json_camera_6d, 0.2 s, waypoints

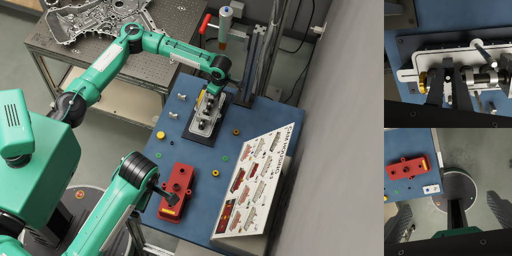R -125 199 1198, -1 48 88, -34 82 -45, 110. L 107 -135 1856, -1 48 88, -58 72 -39, 12. Base. Camera 1672, 1 -48 -88
{"right": {"position": [-0.125, 0.199, 1.198], "rotation": [0.939, 0.306, -0.157, -0.344, 0.822, -0.453], "gripper": 0.110}, "left": {"position": [0.107, -0.135, 1.856], "rotation": [0.817, 0.511, -0.267, -0.576, 0.715, -0.395], "gripper": 0.012}, "base": [0.000, 0.000, 0.000]}

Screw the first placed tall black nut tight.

{"right": {"position": [-0.125, 0.199, 1.198], "rotation": [0.939, 0.306, -0.158, -0.344, 0.822, -0.453], "gripper": 0.110}, "left": {"position": [0.107, -0.134, 1.856], "rotation": [0.463, 0.779, -0.422, -0.886, 0.403, -0.229], "gripper": 0.000}, "base": [0.000, 0.000, 0.000]}
